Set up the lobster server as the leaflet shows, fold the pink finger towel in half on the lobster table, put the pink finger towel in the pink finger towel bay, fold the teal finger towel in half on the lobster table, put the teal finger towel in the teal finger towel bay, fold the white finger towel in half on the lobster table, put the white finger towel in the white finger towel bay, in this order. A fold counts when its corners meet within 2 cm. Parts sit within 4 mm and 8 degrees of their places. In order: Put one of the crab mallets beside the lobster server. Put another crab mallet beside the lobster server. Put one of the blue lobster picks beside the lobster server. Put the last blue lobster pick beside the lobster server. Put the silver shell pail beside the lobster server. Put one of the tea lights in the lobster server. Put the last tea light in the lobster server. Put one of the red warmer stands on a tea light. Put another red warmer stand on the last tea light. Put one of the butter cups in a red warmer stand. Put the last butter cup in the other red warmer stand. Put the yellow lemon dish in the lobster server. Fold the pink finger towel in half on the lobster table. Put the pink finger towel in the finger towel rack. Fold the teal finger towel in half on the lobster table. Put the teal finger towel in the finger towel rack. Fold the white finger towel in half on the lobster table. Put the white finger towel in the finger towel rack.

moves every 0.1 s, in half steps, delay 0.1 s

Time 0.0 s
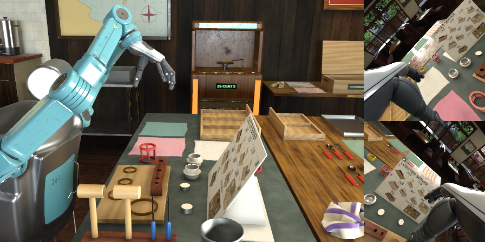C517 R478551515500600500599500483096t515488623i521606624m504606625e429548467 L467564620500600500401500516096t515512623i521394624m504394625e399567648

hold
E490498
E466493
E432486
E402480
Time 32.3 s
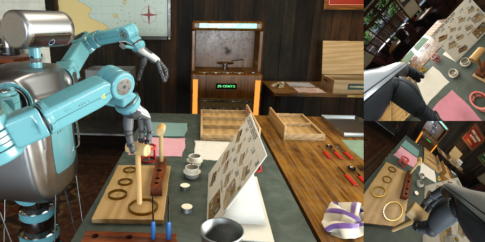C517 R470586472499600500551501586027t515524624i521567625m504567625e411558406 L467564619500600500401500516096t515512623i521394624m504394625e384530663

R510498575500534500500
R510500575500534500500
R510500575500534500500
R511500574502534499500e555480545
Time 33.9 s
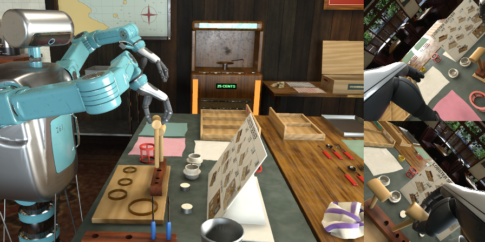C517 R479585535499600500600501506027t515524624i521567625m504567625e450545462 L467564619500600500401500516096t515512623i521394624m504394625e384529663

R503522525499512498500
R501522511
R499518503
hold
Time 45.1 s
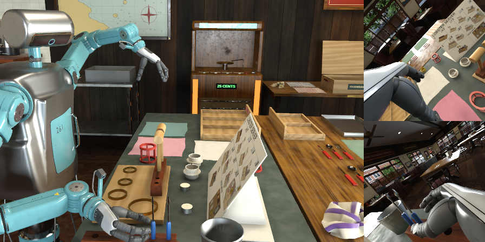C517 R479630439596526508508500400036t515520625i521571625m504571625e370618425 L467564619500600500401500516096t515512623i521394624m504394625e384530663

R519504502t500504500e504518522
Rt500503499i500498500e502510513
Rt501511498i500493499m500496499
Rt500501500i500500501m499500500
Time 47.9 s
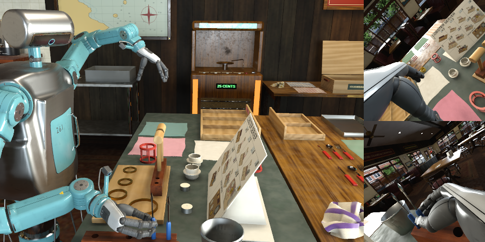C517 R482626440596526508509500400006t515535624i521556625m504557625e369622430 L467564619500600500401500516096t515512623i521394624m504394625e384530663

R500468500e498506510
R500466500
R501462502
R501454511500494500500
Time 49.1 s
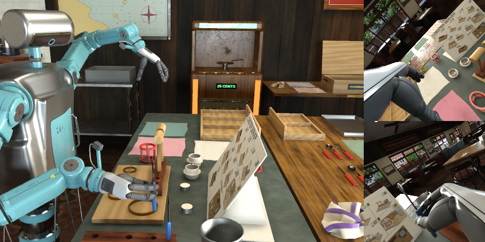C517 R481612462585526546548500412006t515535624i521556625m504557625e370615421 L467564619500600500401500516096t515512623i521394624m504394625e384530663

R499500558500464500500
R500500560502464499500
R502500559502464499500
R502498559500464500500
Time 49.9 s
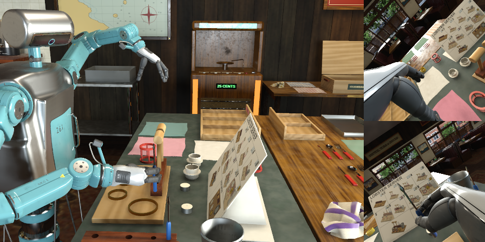C517 R479612488550525583586500448006t515535624i521556625m504557625e381606413 L467564619500600500401500516096t515512623i521394624m504394625e384530663

R503500561500464500500
R503500561500464500500
R503502561500464500500
R503500561500464500500
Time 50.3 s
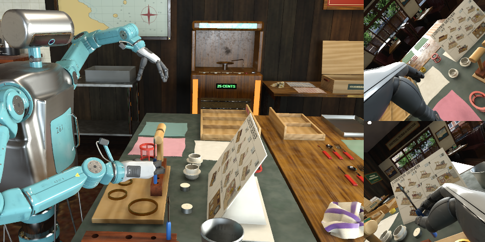C517 R479612502527525593596500472006t515535624i521556625m504557625e393602412 L467564619500600500401500516096t515512623i521394624m504394625e384530663

R503500561500466500500
R503500556500468500500
R501502553498472501500
R500510547498480501500
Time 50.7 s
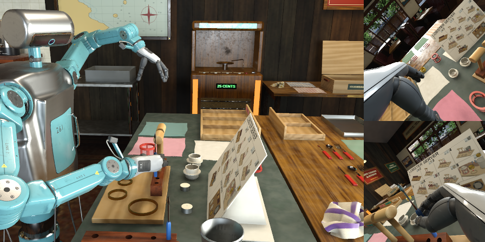C517 R478612514505525597600500495006t515535624i521556625m504557625e407596413 L467564619500600500401500516096t515512623i521394624m504394625e384530663

R502516541500488500500
R500518533
R500514522
R501508511
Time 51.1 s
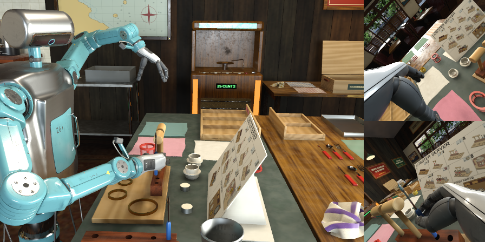C517 R478616521499525597600500501006t515535624i521556625m504557625e411598417 L467564619500600500401500516096t515512623i521394624m504394625e384530663

hold
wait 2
R500502500498500501500
R502502499496500500500
R503504501495500498500
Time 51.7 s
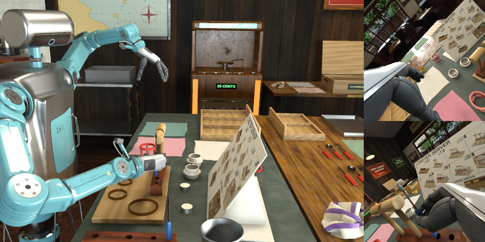C517 R478616522499526597600500501006t515535624i521556625m504557625e412598418 L467564619500600500401500516096t515512623i521394624m504394625e384530663

R503504501
R503504501496500497500
R503504501
R501504502497500499500
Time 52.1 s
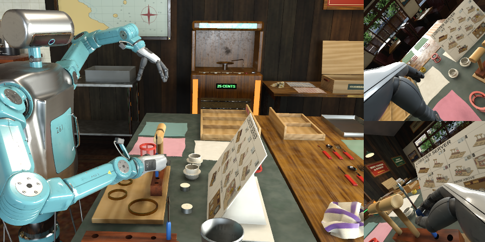C517 R479617522500529596600498501006t515535624i521556625m504557625e412598418 L467564619500600500401500516096t515512623i521394624m504394625e384530663

R500504500
R500504500
R500506500
R500508500
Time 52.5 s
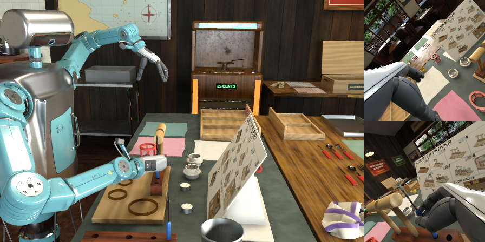C517 R479618522500530596600498501006t515535624i521556625m504557625e412599418 L467564619500600500401500516096t515512623i521394624m504394625e384530663

R500508500
R500508500t500511497m500495498
R500508500
R500508500
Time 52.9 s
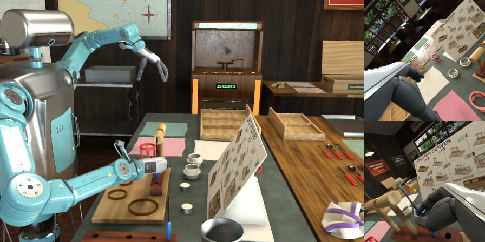C517 R479620522500530596600498501007t515535624i521556625m504557625e412600419 L467564619500600500401500516096t515512623i521394624m504394625e384530663

R501510502
R500512500
R500512500
R500510500
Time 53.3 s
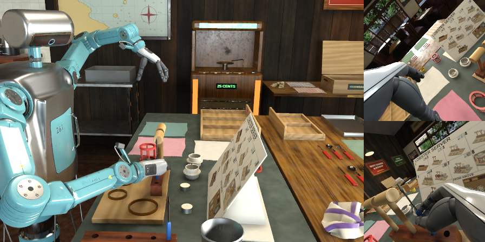C517 R479622522500530595600498501007t515535624i521556625m504557625e412601419 L467564619500600500401500516096t515512623i521394624m504394625e384530663

R500510500
R500512500
R500512500
R500512500
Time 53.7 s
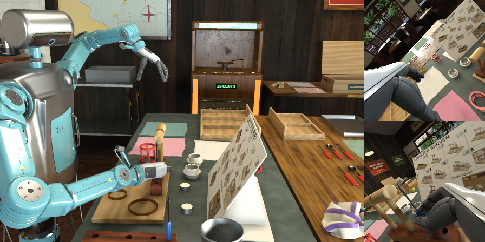C517 R479624522500530596600498501007t515535624i521556625m504557625e411602420 L467564619500600500401500516096t515512623i521394624m504394625e384530663

R500512500
R500512500
R500510500
R500508500
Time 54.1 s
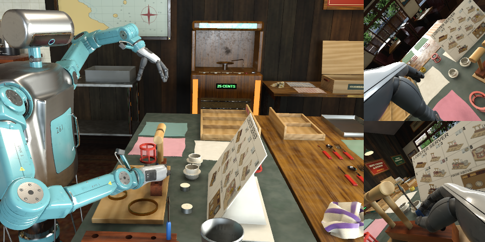C517 R479627522500530596600498501007t515535624i521556625m504557625e411603421 L467564619500600500401500516096t515512623i521394624m504394625e384530663

R500508500
R500508500
R500506500
R500504500
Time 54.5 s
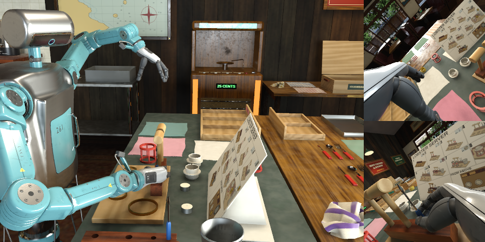C517 R479628522500530596600498501007t515535624i521556625m504557625e410604421 L467564619500600500401500516096t515512623i521394624m504394625e384530663

R500506500
hold
R500500500
hold
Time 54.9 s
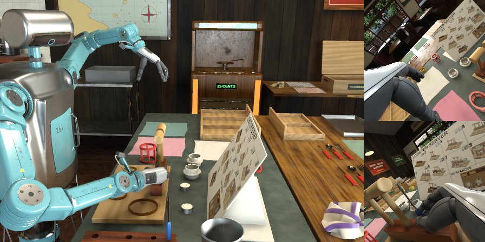C517 R479629522500529596600498501006t515535624i521556625m504557625e410604421 L467564619500600500401500516096t515512623i521394624m504394625e384530663

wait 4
Rt501509497i499495498m501497498
Rt500503499i500498499m500499499
Rt500499500i500501500m500501500
Rt500499500i500501500
Rt500498500i500502500m500502500
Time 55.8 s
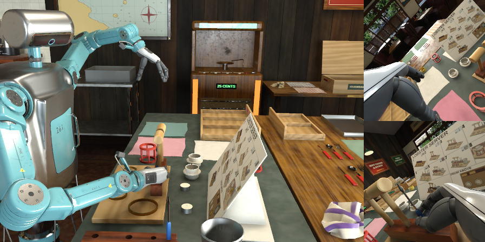C517 R479629522500530596600498501010t515533624i521558625m504558625e410604421 L467564619500600500401500516096t515512623i521394624m504394625e384530663

Rt500498500i500502500m500503500
Rt500494500i500506500m500507500
Rt500489500i500512500m500511500
Ri500512500m500511500
hold
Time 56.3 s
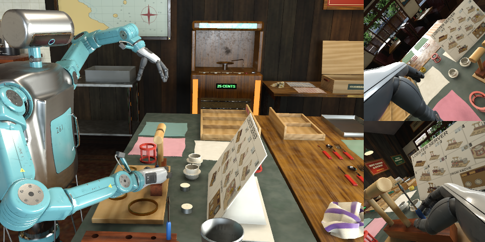C517 R479629522500530595600498501027t515525624i521567625m504568625e410604421 L467564619500600500401500516096t515512623i521394624m504394625e384530663

hold
hold
hold
hold
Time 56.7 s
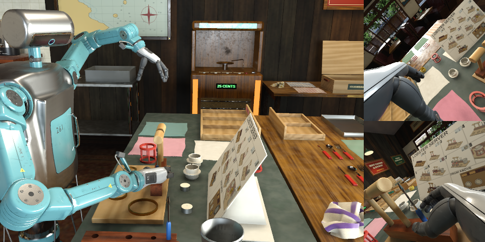C517 R479629522500530596600498501036t515521624i521572625m504573625e410604421 L467564619500600500401500516096t515512623i521394624m504394625e384530663

hold
R501498493
R500494487
R499490480
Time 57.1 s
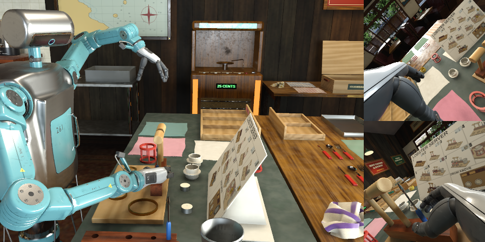C517 R479628521500530595600498500036t515521624i521572625m504573625e410603420 L467564619500600500401500516096t515512623i521394624m504394625e384530663

R500488473
R501484460500502500500
R500480449500506500500
R496484442500516500500
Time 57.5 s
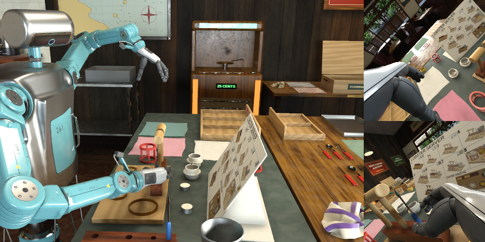C517 R479625514501530595600498499036t515521624i521572625m504573625e407598415 L467564619500600500401500516096t515512623i521394624m504394625e384530663

R492490437502526499500
R492498437502532499500
R493500439502534499500
R492500442502534499500
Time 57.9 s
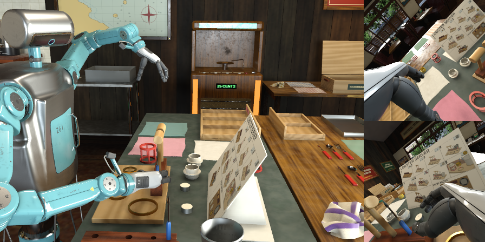C517 R479623501519529594598498480036t515521624i521572625m504573625e390605413 L467564619500600500401500516096t515512623i521394624m504394625e384530663

R492500442502534499500
R495500443502534499500
R495502444502534499500e435532527
R495502444502536499500
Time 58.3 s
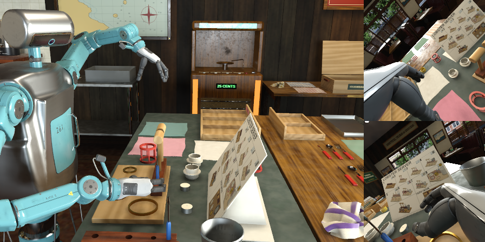C517 R478623488542528586590498457036t515521624i521572625m504573625e375612417 L467564619500600500401500516096t515512623i521394624m504394625e384530663

R495500444502536499500
R494500445502536499500
R494500445502534499500
R495500444502534499500
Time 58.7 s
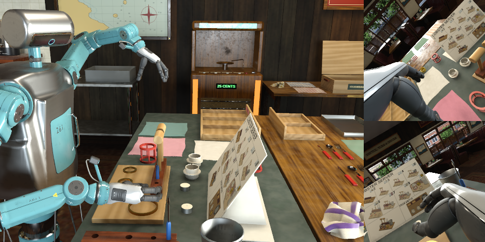C517 R478623476562527573576498436036t515521624i521572625m504573625e363618426 L467564619500600500401500516096t515512623i521394624m504394625e384530663

R496500446500534500500
R494500447500536500500e472526551
R494500447502536499500e477526553
R496498446502534499500e483526557
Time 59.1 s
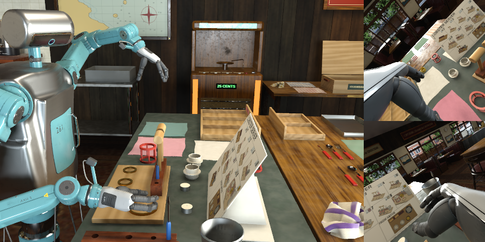C517 R477623463579527555558498418036t515521624i521572625m504573625e356624437 L467564619500600500401500516096t515512623i521394624m504394625e384530663

R496498446502534499500e490526558
R496500446502534499500e495524558
R496500446500534500500e501524557
R496500446500534500500e509522556
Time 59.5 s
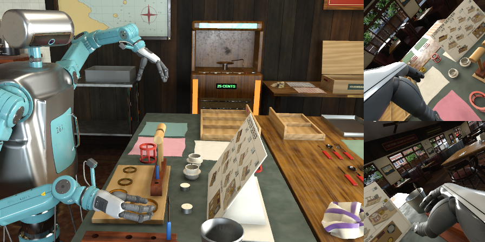C517 R477623451590526535536500407036t515521624i521572625m504573625e355629448 L467564619500600500401500516096t515512623i521394624m504394625e384530663

R500502449502534499500e516522552
R514508455502530499500e531522545
R528516466500524500500e543518528
R536522483500514500500e543510506
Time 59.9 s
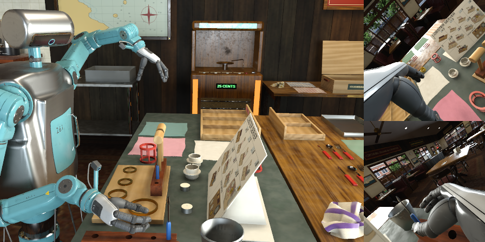C517 R479624440596526514514500401036t515521624i521572625m504573625e361633457 L467564619500600500401500516096t515512623i521394624m504394625e384530663

R539522497500506500500e538506500
R531518500e530506503
R523514502e520504506
R512508503e511502504
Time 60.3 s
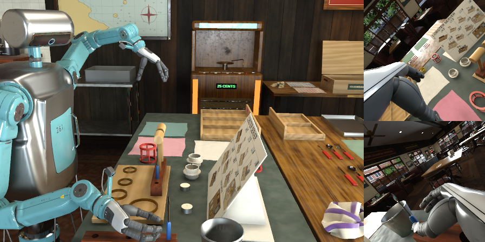C517 R486628438596526509509500400036t515521624i521572625m504573625e367634457 L467564619500600500401500516096t515512623i521394624m504394625e384530663

Re504500500
hold
hold
R504500500t500501500i500499500m500499500
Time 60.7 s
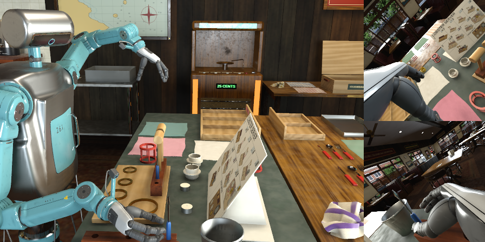C517 R487629439596526509510500400036t515521624i521572625m504573625e368634458 L467564619500600500401500516096t515512623i521394624m504394625e384530663

R511502499t501505500i500498500
R516506501t500502500m500498500e516502497
R520506504t500502500m500499500e518500491
R517506503t500506499i500496500m500497500e517500494
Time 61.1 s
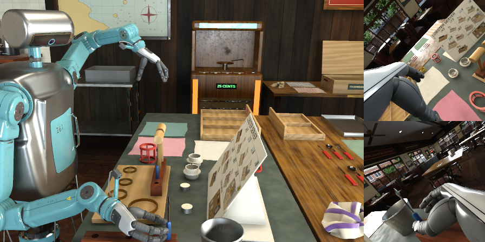C517 R490630439596526509510500400031t515524624i521570625m504571625e371634457 L467564619500600500401500516096t515512623i521394624m504394625e384530663

R512504501t500499500i499500500m501500500e511500499
Rt500504500i500497500m500498500e505500502
R503500501t500498500i500499500
Rt500503500i500498500m500499500
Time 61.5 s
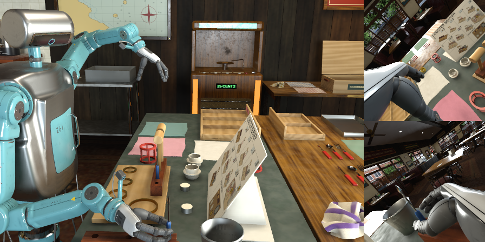C517 R492630439596526509510500400026t515527624i521567625m504569625e372634457 L467564619500600500401500516096t515512623i521394624m504394625e384530663

Rt500498500i500501500m500499500
Ri500501500
Rt500503500i500496500m500496500
Rm500496500
Rm500496500
Rt500503500i500495500m500496500
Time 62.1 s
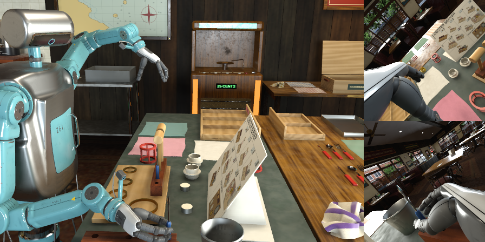C517 R492630439596526509510500400019t515530624i521564625m504565625e373634457 L467564619500600500401500516096t515512623i521394624m504394625e384530663

Rt500503500m500496500
Ri500495500m500495500
Rt500503500i500495500m500495500
Rt500503500i500495500m500495500
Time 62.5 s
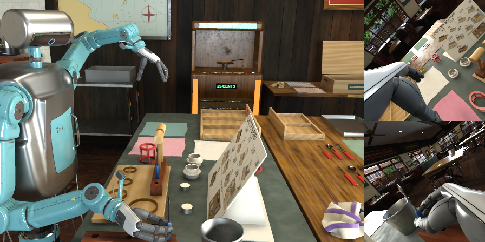C517 R492630439596526509510500400011t516533624i521558625m504559625e373634457 L467564619500600500401500516096t515512623i521394624m504394625e384530663

Rt500503500i500495500m500495500
Rt499500500i500499500m500499500
Rt500505498i500497498m500499499
Rt501511496i500494497m500498498
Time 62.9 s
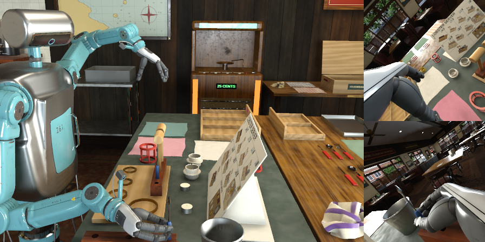C517 R492630439596526509510500400009t515532624i521556626m504557625e373634457 L467564619500600500401500516096t515512623i521394624m504394625e384530663

Rt501514496i499492497m500497498
hold
Rm500496498
Rt501511497
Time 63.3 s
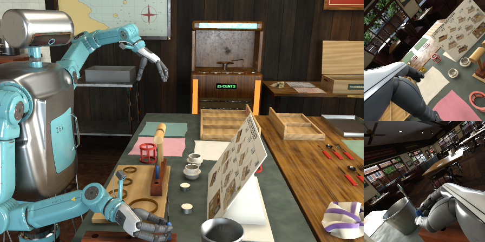C517 R492630439596526509510500400007t515535624i521556625m504557625e373634457 L467564619500600500401500516096t515512623i521394624m504394625e384530663

hold
hold
R500494500
R500486500
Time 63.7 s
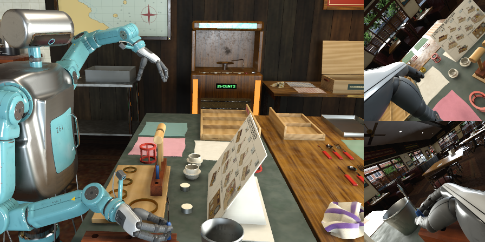C517 R492630439596526509510500400007t515534624i521556625m504557625e373634457 L467564619500600500401500516096t515512623i521394624m504394625e384530663

R500476500
R500470500
R500468500e507498488
R500468500e508498485
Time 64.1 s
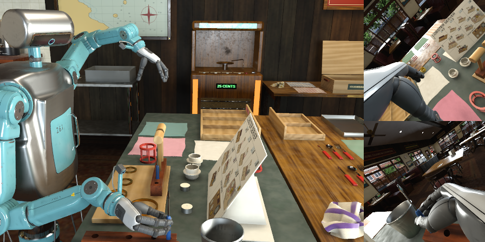C517 R492624439596526509510500400007t515534624i520556625m504557625e374634455 L467564619500600500401500516096t515512623i521394624m504394625e384530663

R500466500e509498487
R499462503e512496488
R498456510499494498500e510494480
R496454520499486498500
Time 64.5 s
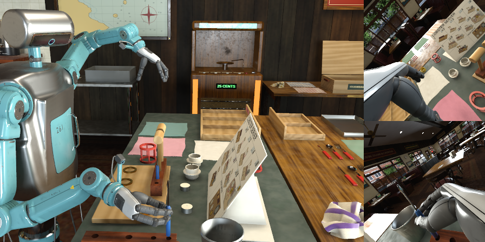C517 R491616440596525511511500401007t515534624i520556625m504557625e376633452 L467564619500600500401500516096t515512623i521394624m504394625e384530663

R494470534498476501500
R493488546498470501500
R491498551500466500500
R491500551500464500500
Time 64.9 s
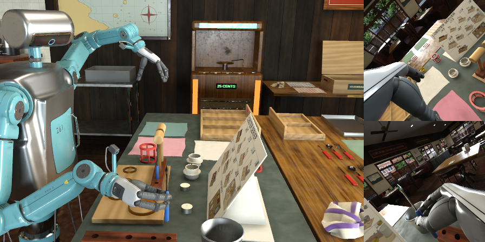C517 R490612450592526529531499405007t515534624i520556625m504557625e373630444 L467564619500600500401500516096t515512623i521394624m504394625e384530663

R491500551498464501500e483472446
R491500551498464501500e488470443
R492500553500464500500e494468447
R493500554500464500500e502468448
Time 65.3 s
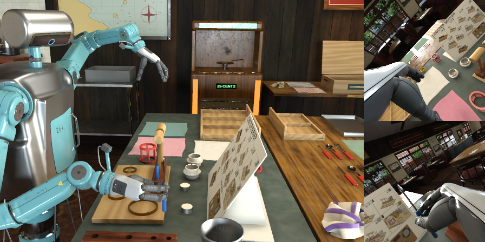C517 R487612462581527552554498416007t515534624i520556625m504557625e371625434 L467564619500600500401500516096t515512623i521394624m504394625e384530663

R492500553498464501500
R494500552498464501500
R494498552500464500500
R495500554500466500500
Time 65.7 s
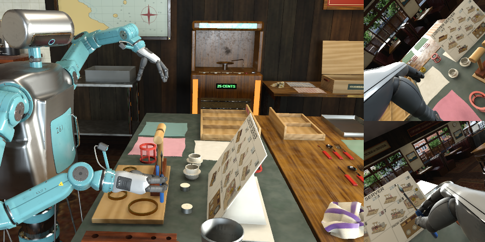C517 R485612474565527571574498433007t515534624i520556625m504557625e373618424 L467564619500600500401500516096t515512623i521394624m504394625e384530663

R493500554498466501500
R493500554498464501500
R493500554498464501500m501497499
R495500554498464501500
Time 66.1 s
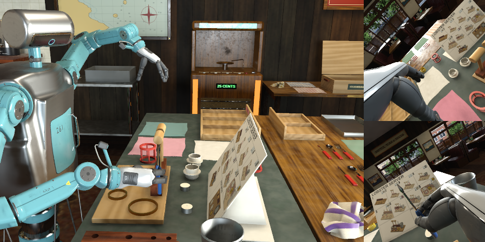C517 R483612486545528585589498454007t515534624i520556625m504557625e381610416 L467564619500600500401500516096t515512623i521394624m504394625e384530663

R493498554500464500500
R493498554501464502500
R496500555498464501500
R497502555498466501500
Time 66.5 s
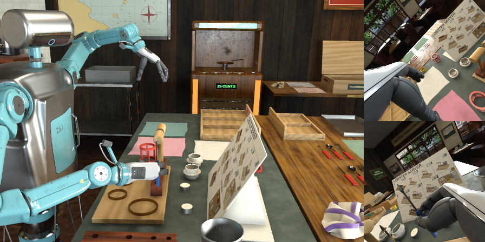C517 R481612499521529594598498479007t515534624i521556625m504557625e393600411 L467564619500600500401500516096t515512623i521394624m504394625e384530663

R498502550498468501500
R495502545498472501500
R498510541498480501500
R499518540500488500500
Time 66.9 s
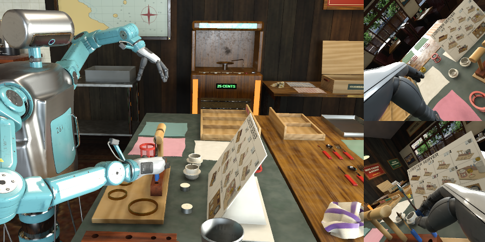C517 R479613508502529596600498498007t515534624i521556625m504557625e406592411 L467564619500600500401500516096t515512623i521394624m504394625e384530663

R500518533
R500514522
hold
R499502503
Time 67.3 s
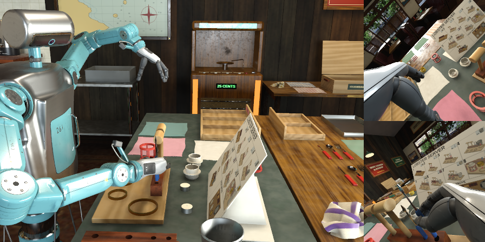C517 R479616513500529596600498500007t515534624i521556625m504557625e408595414 L467564619500600500401500516096t515512623i521394624m504394625e384530663

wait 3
R500502500
R500504500
R500506500499500503500
R501506502
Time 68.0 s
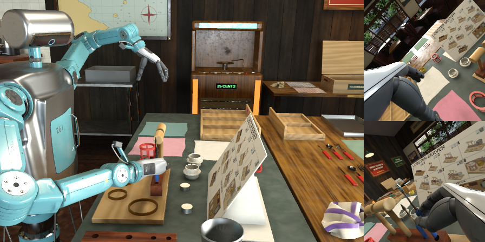C517 R479617513500529596600498500007t515534624i521556625m504557625e408596414 L467564619500600500401500516096t515512623i521394624m504394625e384530663

R502506499
R500508500
R500508500
R500506500
